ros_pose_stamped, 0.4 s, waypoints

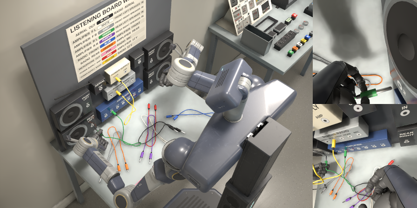R 465 -122 278, -38 82 -43, 76 1 -65, 13, tips 18 27 106, 17 66 108, 7 43 74, -10 40 66, -21 39 60. L 575 200 101, 39 -90 -20, 10 -17 98, 2, tips 16 -34 106, 20 -56 108, 7 -46 62, -10 -43 55, -22 -42 51. Base. Camera -272 718 1571, 42 -45 -79, -71 -70 2
right_pose: {position: {x: 0.4645, y: -0.1225, z: 0.2782}, orientation: {x: -0.698, y: -0.478, z: -0.090, w: 0.526}}
right_gripper: {position: 0.0126}
right_thumb: {thumb_x: 0.0176, thumb_y: 0.0272, thumb_z: 0.1061}
right_index: {index_x: 0.0173, index_y: 0.0662, index_z: 0.1076}
right_middle: {middle_x: 0.0066, middle_y: 0.0435, middle_z: 0.0737}
right_ring: {ring_x: -0.0099, ring_y: 0.0401, ring_z: 0.0659}
right_little: {little_x: -0.0215, little_y: 0.0392, little_z: 0.0596}
left_pose: {position: {x: 0.5754, y: 0.1998, z: 0.1005}, orientation: {x: 0.755, y: 0.168, z: 0.123, w: 0.621}}
left_gripper: {position: 0.0015}
left_thumb: {thumb_x: 0.0160, thumb_y: -0.0342, thumb_z: 0.1064}
left_index: {index_x: 0.0201, index_y: -0.0558, index_z: 0.1077}
left_middle: {middle_x: 0.0065, middle_y: -0.0456, middle_z: 0.0621}
left_ring: {ring_x: -0.0101, ring_y: -0.0430, ring_z: 0.0553}
left_little: {little_x: -0.0220, little_y: -0.0422, little_z: 0.0506}
base: {forward: 0.0000, left: 0.0000, turn_left: 0.000}

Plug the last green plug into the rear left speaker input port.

right_pose: {position: {x: 0.4644, y: -0.1225, z: 0.2781}, orientation: {x: -0.698, y: -0.478, z: -0.090, w: 0.526}}
right_thumb: {thumb_x: 0.0175, thumb_y: 0.0268, thumb_z: 0.1063}
right_index: {index_x: 0.0174, index_y: 0.0662, index_z: 0.1083}
right_middle: {middle_x: 0.0066, middle_y: 0.0435, middle_z: 0.0738}
right_ring: {ring_x: -0.0102, ring_y: 0.0402, ring_z: 0.0652}
right_little: {little_x: -0.0212, little_y: 0.0395, little_z: 0.0593}
left_pose: {position: {x: 0.5759, y: 0.1987, z: 0.1022}, orientation: {x: 0.683, y: 0.184, z: 0.056, w: 0.705}}
left_gripper: {position: 0.0000}
left_thumb: {thumb_x: 0.0174, thumb_y: -0.0413, thumb_z: 0.1033}
left_index: {index_x: 0.0207, index_y: -0.0479, index_z: 0.1027}
left_middle: {middle_x: 0.0065, middle_y: -0.0456, middle_z: 0.0620}
left_ring: {ring_x: -0.0107, ring_y: -0.0435, ring_z: 0.0552}
left_little: {little_x: -0.0214, little_y: -0.0414, little_z: 0.0509}
base: {forward: 0.0001, left: 0.0000, turn_left: 0.000}
